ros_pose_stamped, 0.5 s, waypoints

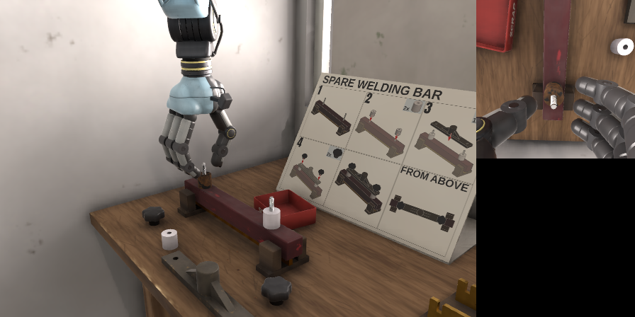R 789 -392 123, -1 0 -100, -50 87 1, 45, tips 0 -35 176, 30 32 178, 0 32 178, -30 33 178. Camera -69 -401 426, 94 -7 -33, -9 -100 -3
pose: {position: {x: 0.7894, y: -0.3916, z: 0.1232}, orientation: {x: 0.258, y: -0.966, z: -0.002, w: 0.004}}
gripper: {position: 0.0445}
thumb: {thumb_x: 0.0000, thumb_y: -0.0354, thumb_z: 0.1758}
index: {index_x: 0.0303, index_y: 0.0325, index_z: 0.1779}
middle: {middle_x: 0.0000, middle_y: 0.0325, middle_z: 0.1779}
ring: {ring_x: -0.0303, ring_y: 0.0326, ring_z: 0.1780}

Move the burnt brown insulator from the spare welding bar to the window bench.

pose: {position: {x: 0.7889, y: -0.3910, z: 0.0943}, orientation: {x: 0.258, y: -0.966, z: -0.001, w: 0.000}}
gripper: {position: 0.0438}
thumb: {thumb_x: 0.0000, thumb_y: -0.0355, thumb_z: 0.1759}
index: {index_x: 0.0303, index_y: 0.0328, index_z: 0.1778}
middle: {middle_x: 0.0000, middle_y: 0.0321, middle_z: 0.1778}
ring: {ring_x: -0.0303, ring_y: 0.0330, ring_z: 0.1780}
